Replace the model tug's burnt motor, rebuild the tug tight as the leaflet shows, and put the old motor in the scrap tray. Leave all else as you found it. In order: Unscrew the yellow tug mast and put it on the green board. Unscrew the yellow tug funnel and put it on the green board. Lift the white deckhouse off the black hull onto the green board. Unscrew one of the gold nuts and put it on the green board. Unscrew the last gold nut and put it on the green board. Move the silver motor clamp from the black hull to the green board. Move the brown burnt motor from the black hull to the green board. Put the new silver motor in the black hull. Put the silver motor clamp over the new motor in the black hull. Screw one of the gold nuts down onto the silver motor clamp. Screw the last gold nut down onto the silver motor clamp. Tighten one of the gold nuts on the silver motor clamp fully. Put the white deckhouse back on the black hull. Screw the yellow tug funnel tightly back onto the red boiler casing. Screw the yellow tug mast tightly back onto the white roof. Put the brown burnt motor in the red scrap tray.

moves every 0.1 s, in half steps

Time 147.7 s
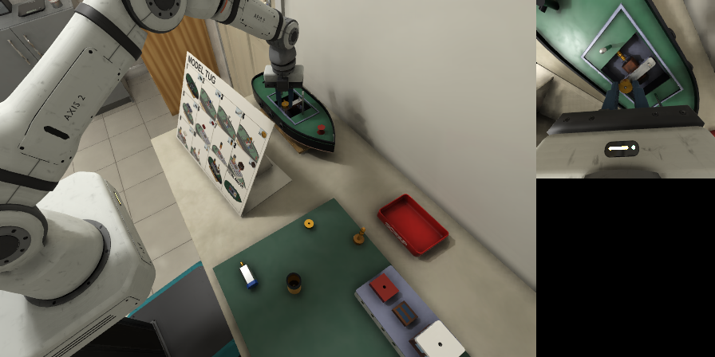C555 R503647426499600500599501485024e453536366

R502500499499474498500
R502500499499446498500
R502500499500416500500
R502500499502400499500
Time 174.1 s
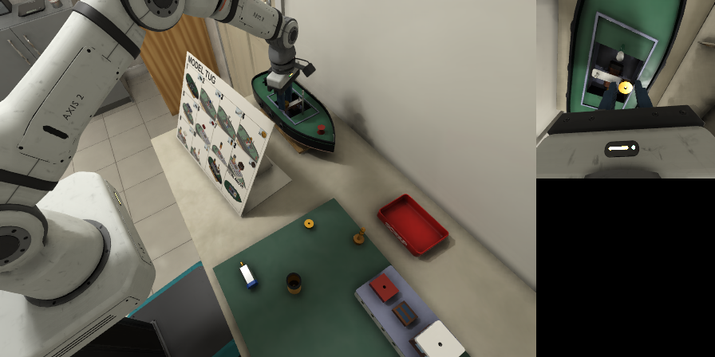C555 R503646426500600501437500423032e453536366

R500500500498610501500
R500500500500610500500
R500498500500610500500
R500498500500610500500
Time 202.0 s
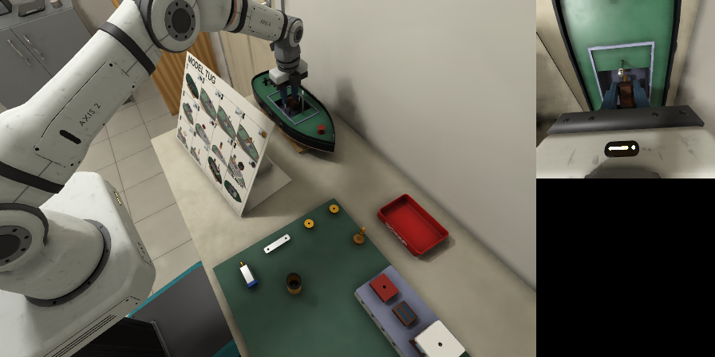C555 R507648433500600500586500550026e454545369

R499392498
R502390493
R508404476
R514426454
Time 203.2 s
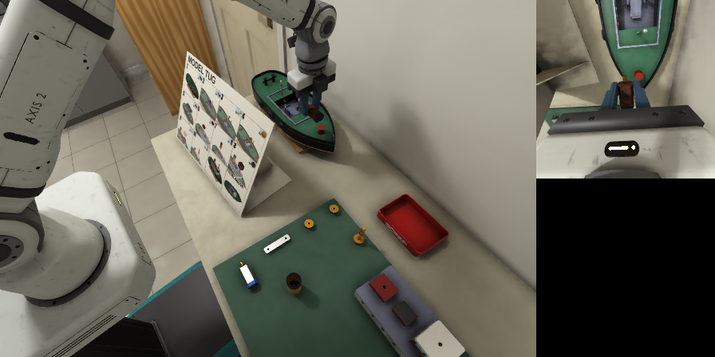C555 R520628392500600501586500550026e459516345

R521530391
R515530389
R511530389
R509528389
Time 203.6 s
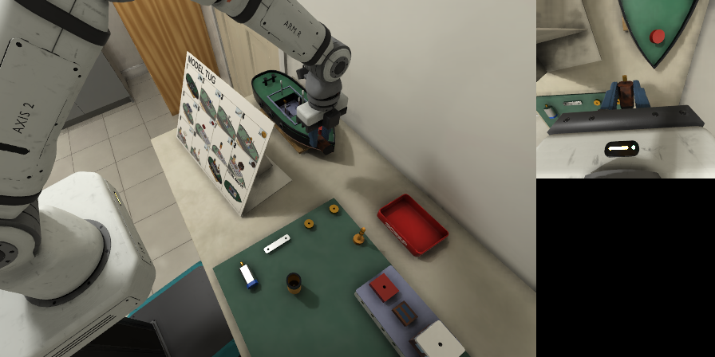C555 R523634369500600501586500550026e463513334

R505530389
R500530389
R496530390
R494528389
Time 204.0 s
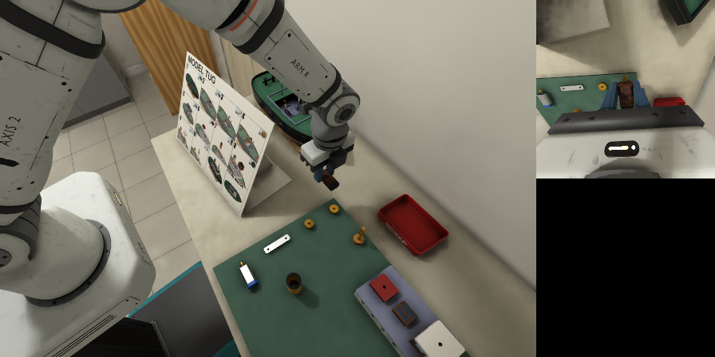C555 R524641346500600501586500550026e466511324

R492528390
R488530391
R486536392
R486544396
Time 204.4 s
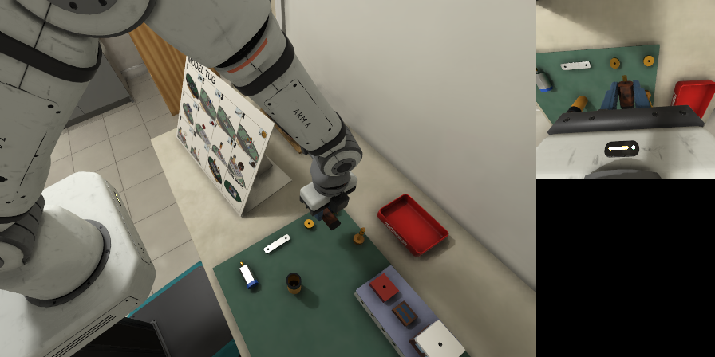C555 R521647324500600501586500550026e470511312

R489558410
R492570428
R494570457
R498560484
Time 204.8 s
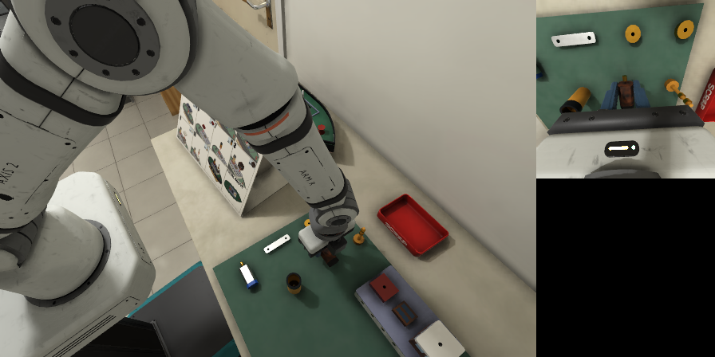C555 R519659309500600500586500550026e477519304

R499542498
R498524501
R500508500
hold
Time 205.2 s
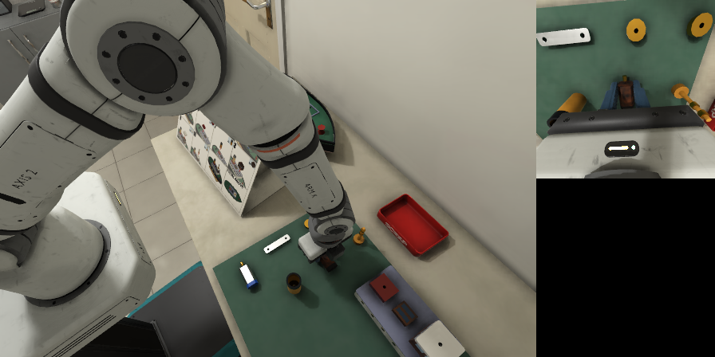C555 R519666308500600500586500550026e480523304

hold
R500500500
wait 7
R500500500500500500514
R500500500500500500511
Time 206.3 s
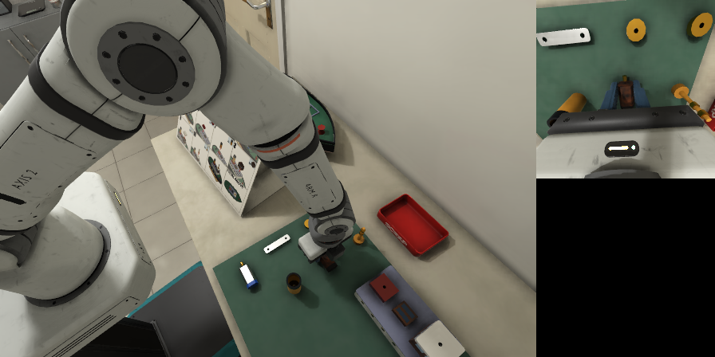C555 R519666308500600500586500550026e480523304

hold
hold
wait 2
R500488500
R497472499
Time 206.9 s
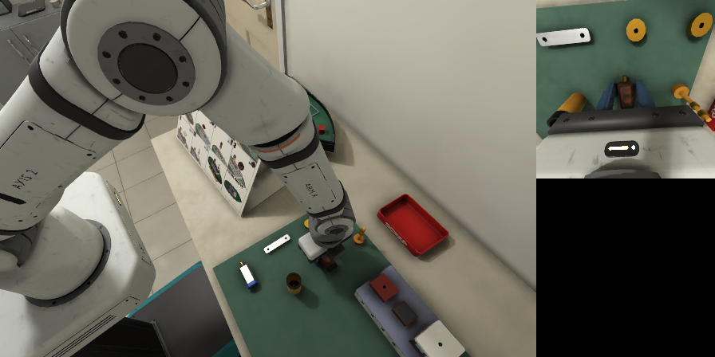C555 R519666308500600500586500550037e479522304

R490450497
R479434495
R451438491500502500500
R423452484
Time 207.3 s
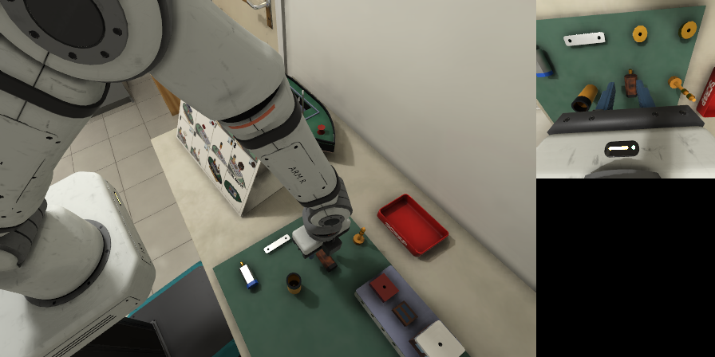C555 R514654307500600500587500550037e472512303

R403474481
R396488480
R393502479
R393510479501502502500
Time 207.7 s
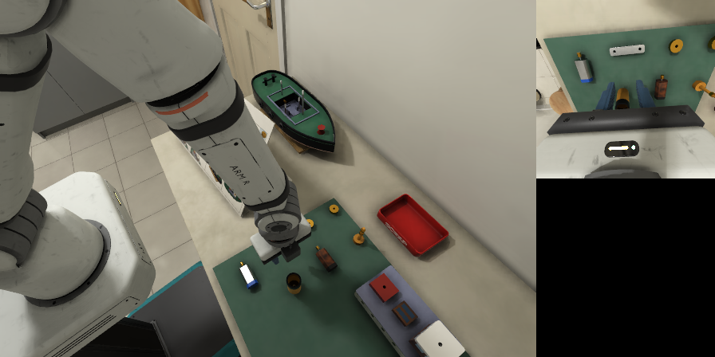C555 R496651304500600500587500550037e464503301

R399514481
R408514484
R431510488
R456506491
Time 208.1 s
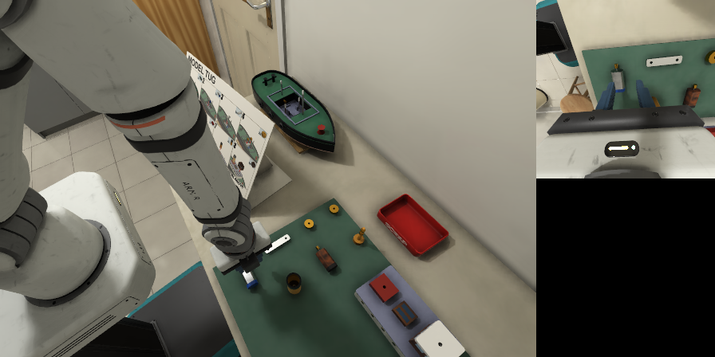C555 R475653300500600500587500549037e463502300

R479502495500500500500
hold
R500502500500500500500
R500502500
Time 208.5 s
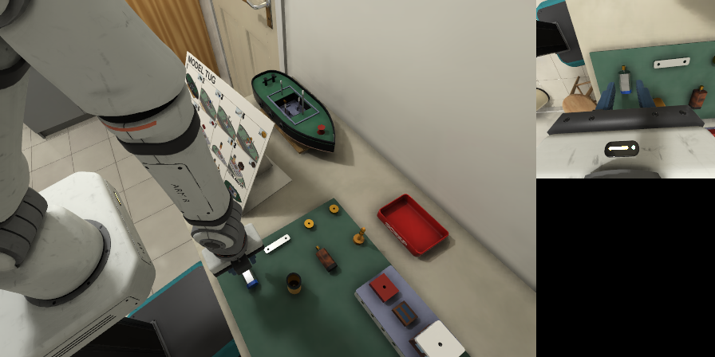C555 R472654300500600500587500549037e463502300

hold
hold
hold
R496512501
R493528503
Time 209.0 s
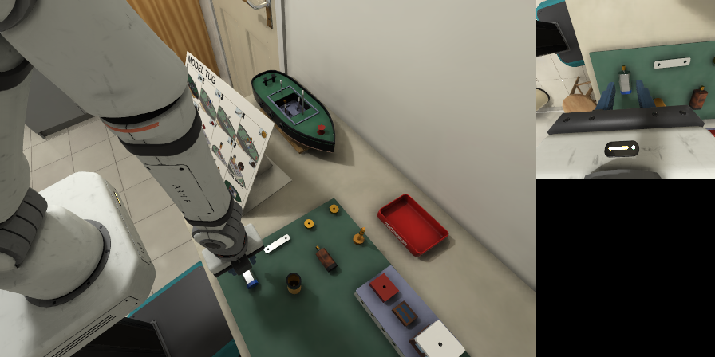C555 R472655300500600500587500549037e464503300

R494546502
R498554501
R500544500
R500528500
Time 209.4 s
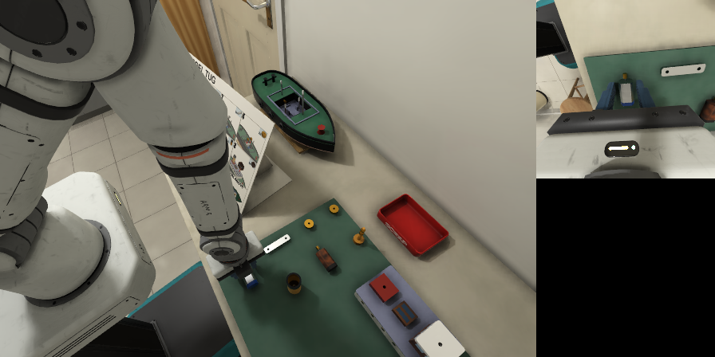C555 R471664300500600500587500549037e472512301

R498512501
hold
hold
R500500500500500500483
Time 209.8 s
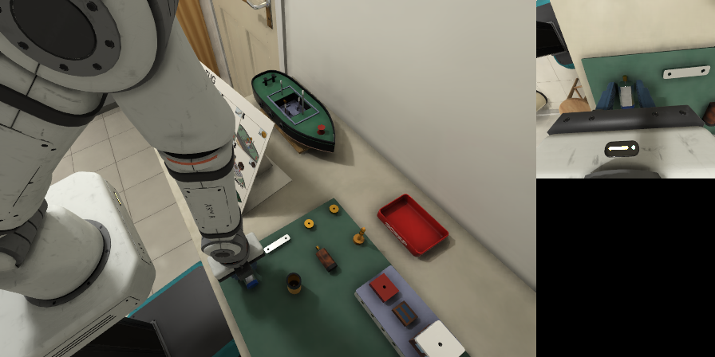C555 R471666300500600500587500549037e474514301

hold
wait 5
R500498500500500500490
hold
hold
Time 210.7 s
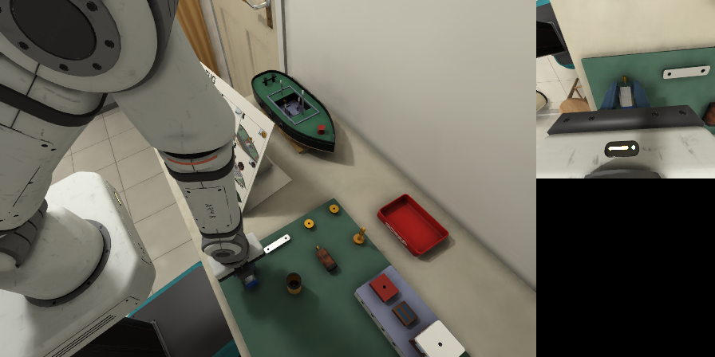C555 R471666300500600500587500549026e474514301

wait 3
R500486500
R500468500
R500442500
R499422498
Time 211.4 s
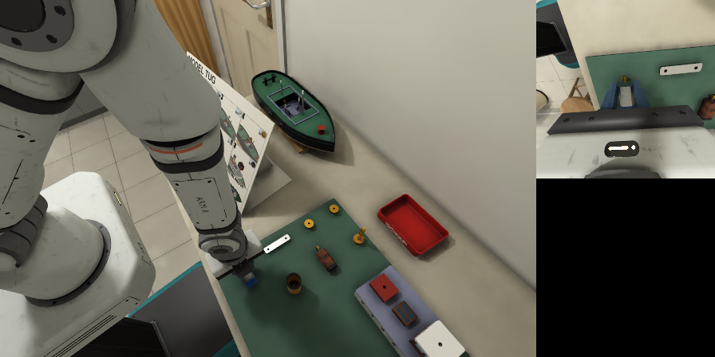C555 R471660300500600500587500549026e469508300

R503410501
R507406506
R526412522
R548424542
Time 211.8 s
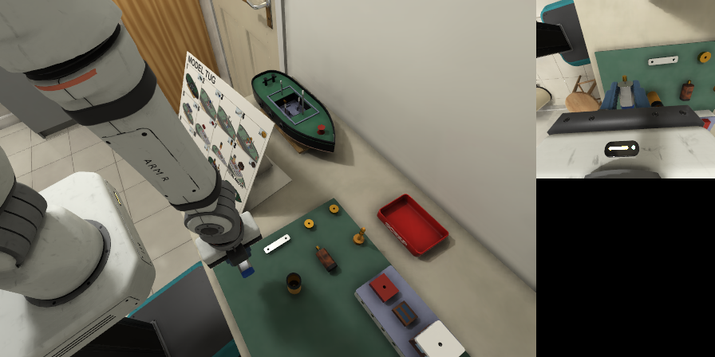C555 R473641302500600500587500549026e450492300

R569442557
R581458565
R584470568
R585478570
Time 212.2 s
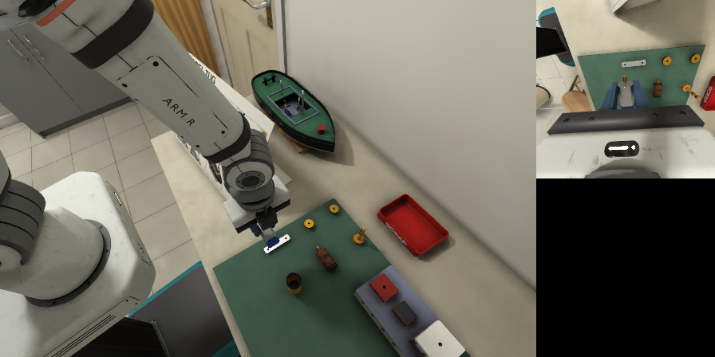C555 R487632313500600500587501549026e447490306

R584482575
R583482577
R578482580
R573482584502498499500
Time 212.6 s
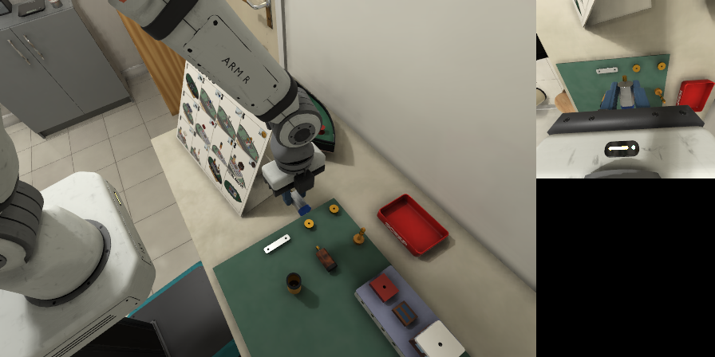C555 R504628328499600500587501549026e452495313

R566482588
R559480593
R551480598
R543480601
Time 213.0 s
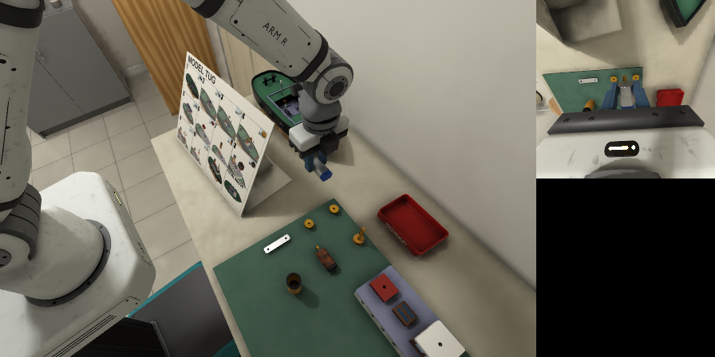C555 R518625346499600500587501549026e457501322

R534480605
R524480607
R512480609
R502480611
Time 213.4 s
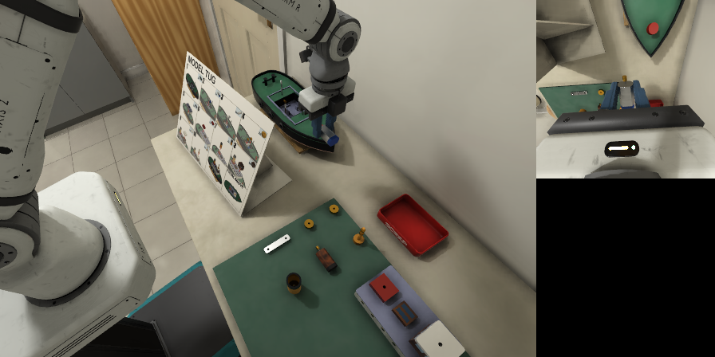C555 R524620371499600500587500549026e459508333

R493480610
R482480610
R472482607
R465482605
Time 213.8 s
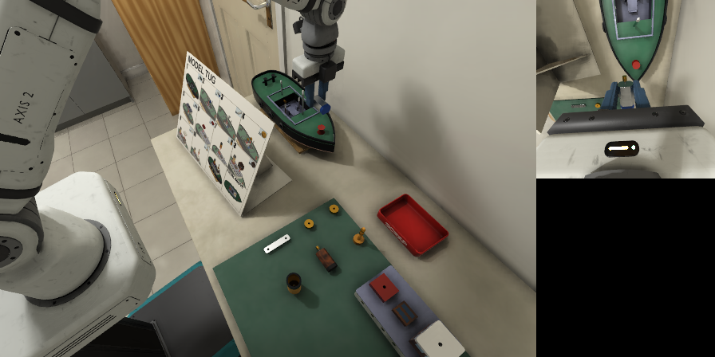C555 R522617394500600500587500549026e457513344

R462486602
R460488603
R458498604500498500500
R458508604
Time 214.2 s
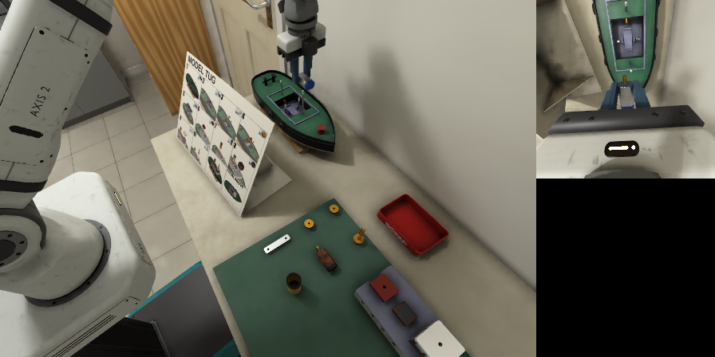C555 R514615415500600500587500550026e453520355

R463528593
R468550579
R480574553
R489594528
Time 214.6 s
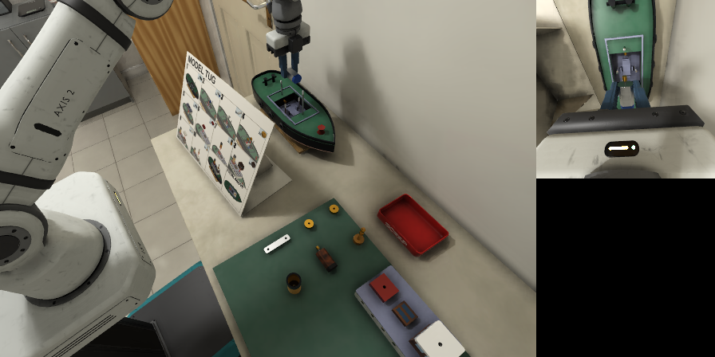C555 R507624432500600500587500550026e452532365

R497602510
R499600503
R500580500
R500556500
